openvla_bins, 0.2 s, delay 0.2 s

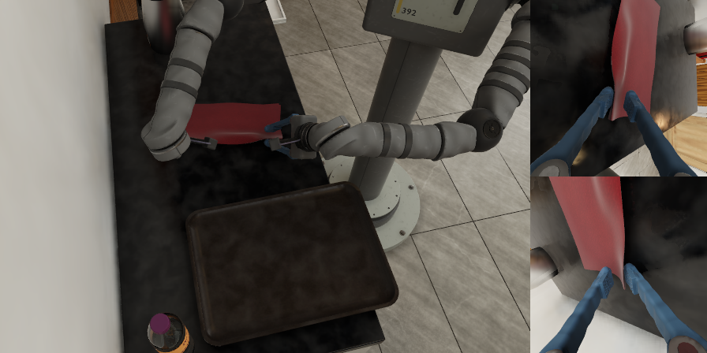R -232 -107 1169, -12 -11 99, -1 99 11, 18. L 17 -105 1167, -52 -10 85, 1 -99 -11, 18. Camera 1865, 0 -53 -85

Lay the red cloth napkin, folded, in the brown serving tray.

128 134 119 128 126 127 46 128 134 120 128 127 131 46
